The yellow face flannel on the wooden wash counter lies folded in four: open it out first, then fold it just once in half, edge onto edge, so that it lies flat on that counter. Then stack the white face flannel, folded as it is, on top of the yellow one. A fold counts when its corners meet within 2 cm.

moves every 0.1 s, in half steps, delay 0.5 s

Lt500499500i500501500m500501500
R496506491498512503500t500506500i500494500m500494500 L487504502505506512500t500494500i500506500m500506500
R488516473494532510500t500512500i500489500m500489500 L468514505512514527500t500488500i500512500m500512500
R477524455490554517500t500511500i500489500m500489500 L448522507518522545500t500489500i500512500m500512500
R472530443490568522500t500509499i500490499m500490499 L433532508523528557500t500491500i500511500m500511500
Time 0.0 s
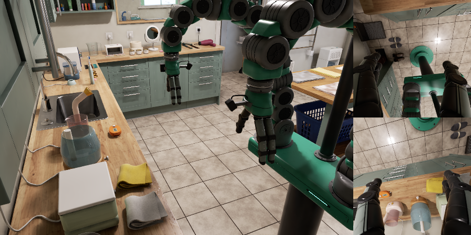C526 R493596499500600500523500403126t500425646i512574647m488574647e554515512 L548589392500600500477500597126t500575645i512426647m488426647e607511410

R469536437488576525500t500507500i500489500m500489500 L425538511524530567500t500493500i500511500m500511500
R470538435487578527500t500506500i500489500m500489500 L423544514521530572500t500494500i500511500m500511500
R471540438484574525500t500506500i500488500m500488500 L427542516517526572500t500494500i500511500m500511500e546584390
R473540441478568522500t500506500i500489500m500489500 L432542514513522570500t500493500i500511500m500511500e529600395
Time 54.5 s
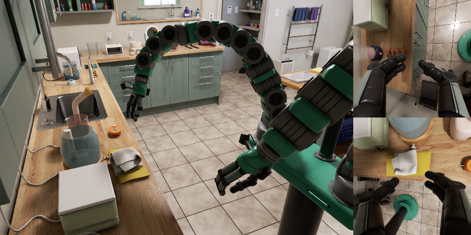C526 R450620497475589463454523586054t500464645i512534647m488535647e527535526 L532615378450585517584542534025t500522645i512480646m488479646e613523394

R472542443493504496500
R471542445493504496500
R475544451494502499500
R481542460496502500500
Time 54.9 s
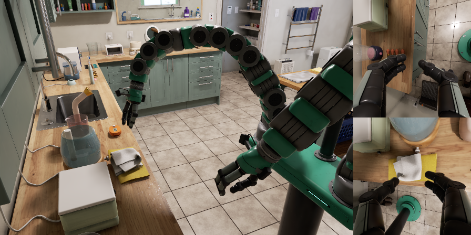C526 R445626489477589461456527586054t500464645i512534647m488535647e520541521 L532615378450585517584542534025t500522645i512480646m488479646e613523394

R491540474
R498540487
R502538492
R504532489
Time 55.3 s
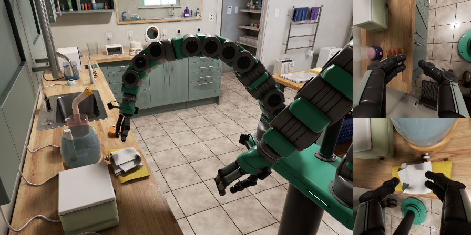C526 R439635476480588457459532585054t500464645i512534647m488535647e511549515 L532615378450585517584542534025t500522645i512480646m488479646e613523394

R506520485
R507512483
R507506483
R507506483
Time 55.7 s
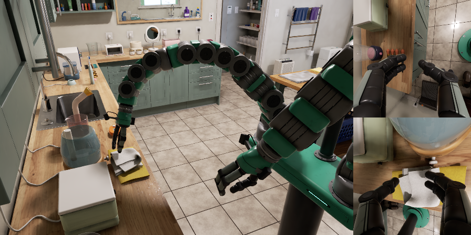C526 R437644471480587455460534585054t500464645i512534647m488535647e507556512 L532615378450585517584542534025t500522645i512480646m488479646e613523394

R506506485
R505504487
hold
hold
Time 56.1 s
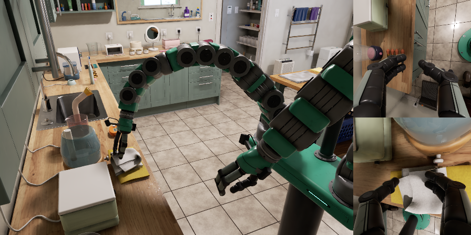C526 R438648468480587455460534585054t500464645i512534647m488535647e507558510 L532615378450585517584542534025t500522645i512480646m488479646e613523394

hold
R502506501
R503512499498498499500
R503510495
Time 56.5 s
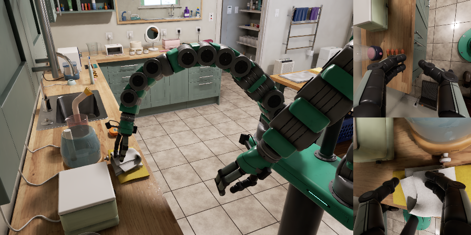C526 R439649464480587455460534585054t500464645i512534647m488535647e508558508 L532615378450585517584542534025t500522645i512480646m488479646e613523394

R501506489
R500502484
R501500482
R501500482
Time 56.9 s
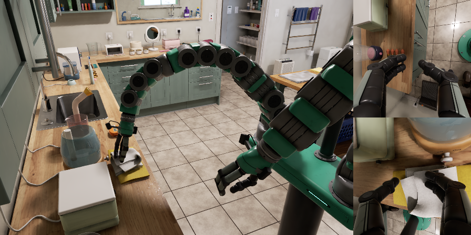C526 R440650464480587455460534585054t500464645i512534647m488535647e508558507 L532615378450585517584542534025t500522645i512480646m488479646e613523394

R501500487
R500502491
hold
hold
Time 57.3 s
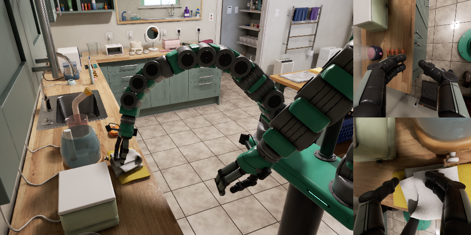C526 R440651462481587455459535584054t500464645i512534647m488535647e507559506 L532615378450585517584542534025t500522645i512480646m488479646e613523394

hold
R504502500510494506500m500500499
R511506501522490515500
R515508502527486517500
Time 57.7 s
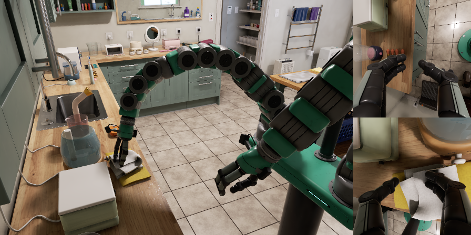C526 R440651459481587455459535584054t500464645i512534647m488535647e507559504 L532615378450585517584542534025t500522645i512480646m488479646e613523394

R513508505529486518500m500501500
R510506506530484519500
R513508505530484519500
R510510503529486518500m500502501
R507510499528486516500
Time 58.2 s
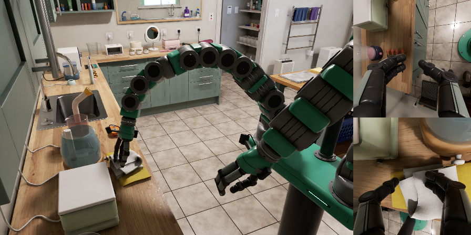C526 R441652459478589460455527585054t500464645i512534647m488534646e510558501 L532615378450585517584542534025t500522645i512480646m488479646e613523394

R505508498526488515500
R505506498520490514500m500501501
R503504499511494509500
hold
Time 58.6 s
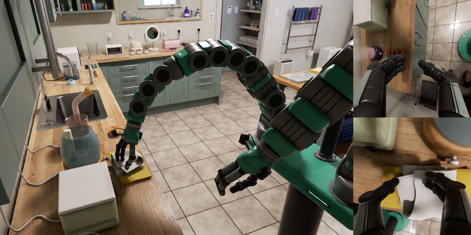C526 R443654461469592476443502582054t500464645i512535647m488534646e517555491 L532615379450585517584542534025t500522645i512480646m488479646e613523394

hold
hold
R500500500503498502500t500505500i500495500m500495500
R501500498505496503500t500510500
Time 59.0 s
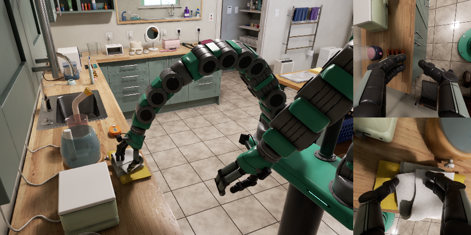C526 R445655461460591489437482575054t500464645i512535647m488535647e523556481 L532615378450585517584542534025t500522645i512480646m488479646e613523394

R502500497505492503500t500505500i500495500m500494500
R503500495505492503500t500505500i500495500m500494499
R502500492504490505500t500503500i500495500m500494499
R502500492504488505500t500504499i500497499m500497499
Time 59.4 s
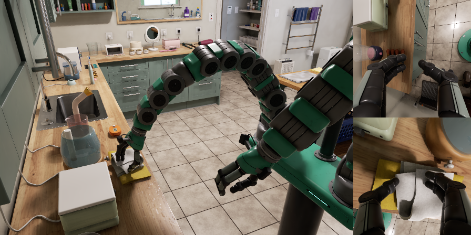C526 R445655461459591490436479574054t500464645i512534647m488535647e524556480 L532615378450585517584542534025t500522645i512480646m488479646e613523394

R504500493506488506500t500510497i500493498m500492498
R504500493506488506500t500514496i500490497m500489497
R503500495502492504500t500510497i500493498m500491498
Rt500504500i500496500m500495500
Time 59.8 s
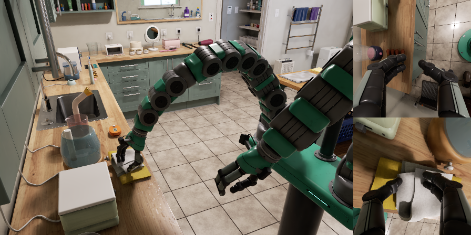C526 R445656461457590492434475570042t500471646i512529647m488530647e525556478 L532615378450585517584542534025t500522645i512480646m488479646e613523394

Rt500499502i500500501m500498501
Rt500497502m500500501
hold
Rt500498501i500501501
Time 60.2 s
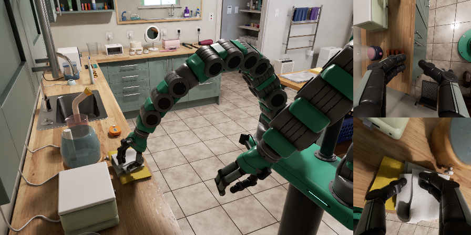C526 R446656459454588491428469563021t500483642i512520645m488521645e527556477 L532615378450585517584542534025t500522645i512480646m488479646e613523394

hold
R498498499t500498501i500501501m500501501
R498484499
R499468502
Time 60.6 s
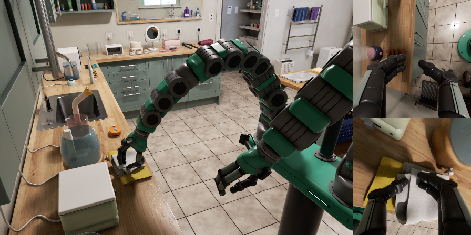C526 R446655459454588491428469563020t500483644i512519645m488520646e527556477 L532615378450585517584542534025t500522645i512480646m488479646e613523394

R503450506500502500500
R508440514497504498500t500493500i500505500m500504500
R516436532493514496500
R513456530493514496500m500504500
hold
R502500501
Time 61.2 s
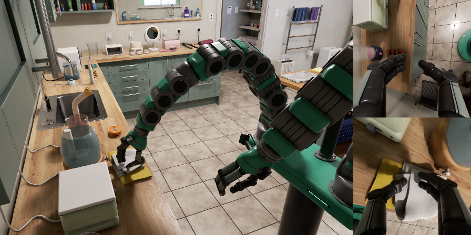C526 R446652459454588491428469563023t500481645i512520646m488521646e528554477 L532615378450585517584542534025t500522645i512480646m488479646e613523394

R500500500500500500500t500498500i500502500m500502500
R504490509498504499500t500493500i500507500m500507500
R511476522495510497500t500487500i500513500m500513500
R517462535492514498500m500511500
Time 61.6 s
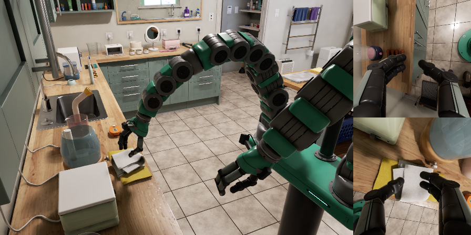C526 R448640464454588490433473569033t500474645i512524646m488524647e533546482 L532615379450585517584542534025t500522645i512480646m488479646e613523394

R522456542489518496500
R525452549490522494500
R524448550490522494500
R524448550490520494500t500500501
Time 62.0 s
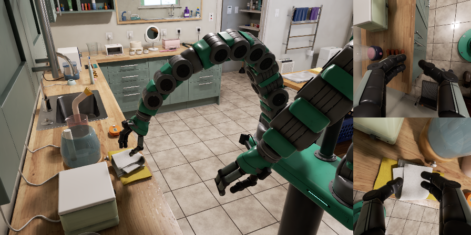C526 R448640465455589490433474570039t500472645i512527646m488527647e533545482 L532615378450585517584542534025t500522645i512480646m488479646e613523394

R525452549491520492500
R522458542492518493500
R515464534493516496500
R509478521495510497500
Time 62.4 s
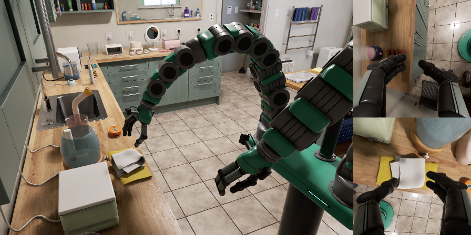C526 R453631473456589489442481579060t500461645i512538646m488537647e538538489 L532615378450585517584542534025t500522645i512480646m488479646e613523394

hold
hold
R502502501
hold
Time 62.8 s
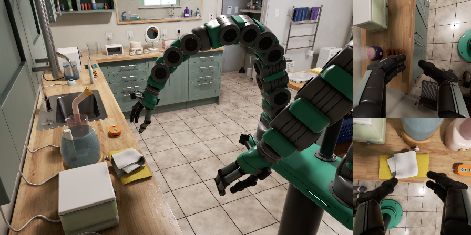C526 R458620483458590489453489588060t500461646i512538646m488538647e544531496 L532615378450585517584542534025t500522645i512480646m488479646e613523394

hold
hold
hold
hold
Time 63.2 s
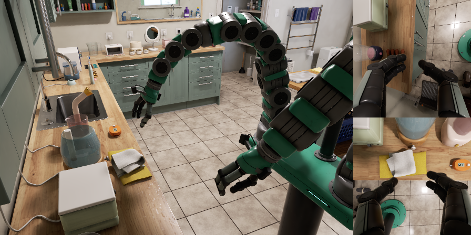C526 R459618486458590489457491590060t500461646i512538646m488538647e546529498 L532615378450585517584542534025t500522645i512480646m488479646e613523394

hold
hold
hold
hold
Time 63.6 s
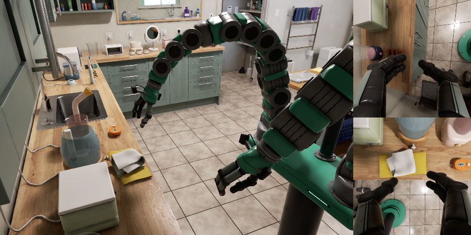C526 R459618486458590489457491590060t500461646i512538646m488538647e546529498 L532615378450585517584542534025t500522645i512480646m488479646e613523394

hold
hold
hold
hold
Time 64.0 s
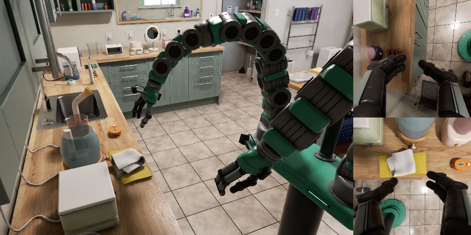C526 R459618486458590489457491590060t500461646i512538646m488538647e546529498 L532615378450585517584542534025t500522645i512480646m488479646e613523394

done
